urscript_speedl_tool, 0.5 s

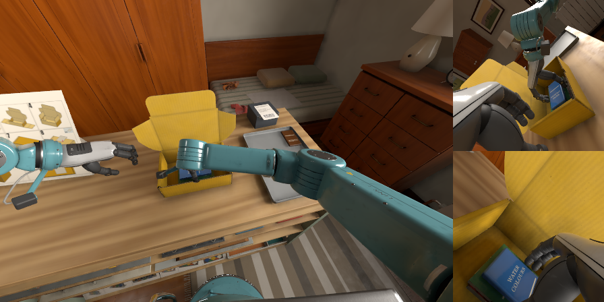R -119 477 339, 0 100 0, -23 0 97, 65, tips 15 7 124, 21 87 126, 4 88 125. L -295 370 273, 12 95 28, -82 26 -50, 42, tips 15 -18 124, 21 -75 125, 4 -75 125. Base. Head -4 48. Camera 1333, 0 74 67, 100 0 0

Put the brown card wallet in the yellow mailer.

speedl(in_tool([-0.024, -0.008, -0.106, 0.00, 0.00, 0.00]), a=5) # right
rq_move(86) # right
set_thumb([0.000, 0.000, 0.000]) # right
set_index([0.000, 0.000, 0.000]) # right
set_middle([-0.001, -0.006, 0.000]) # right
speedl(in_tool([0.000, 0.000, 0.000, 0.00, 0.00, 0.00]), a=5) # left
rq_move(143) # left
set_thumb([0.000, 0.000, 0.000]) # left
set_index([0.000, 0.000, 0.000]) # left
set_middle([0.000, 0.000, 0.000]) # left
set_base([0.000, 0.000, 0.000])
set_head([0.00, 0.00])
